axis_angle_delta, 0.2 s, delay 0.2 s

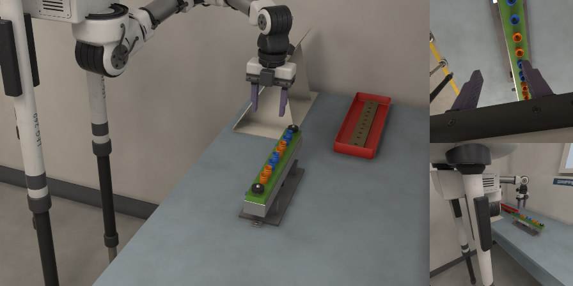R 637 103 223, 0 1 -100, 100 -2 0, 59. Base. Camera 921 -1127 797, -29 83 -47, 94 34 3

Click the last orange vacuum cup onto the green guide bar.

position: 3.7 -4.5 -6.3; rotation: -0.27 -0.94 -0.22 0.3; gripper: 0.0
base: 0.0 0.0 0.0
